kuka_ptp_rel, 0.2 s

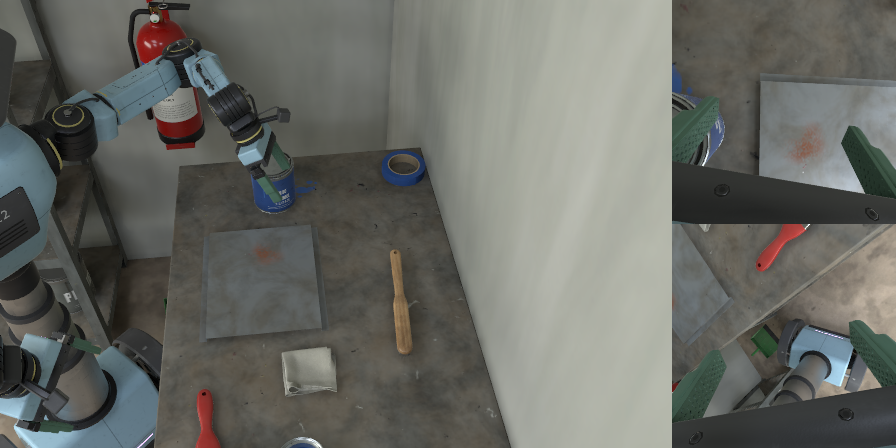R joints 95 32 -69 76 -73 94 -151, 521 -120 245, 0 46 -89, 34 -84 -43, 110. L joints 76 94 -62 121 77 -84 63, 385 486 170, 42 18 -89, 56 -82 10, 110. Torso joints 280. Camera 1180 -278 1158, -45 53 -72, 78 63 -1

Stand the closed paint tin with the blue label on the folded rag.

R: PTP_REL {A1 0.01, A2 0.01, A3 0.00, A4 0.06, A5 0.00, A6 -0.01, A7 0.05}
L: PTP_REL {A1 -1.06, A2 9.45, A3 -1.51, A4 2.77, A5 2.06, A6 5.27, A7 -6.99}
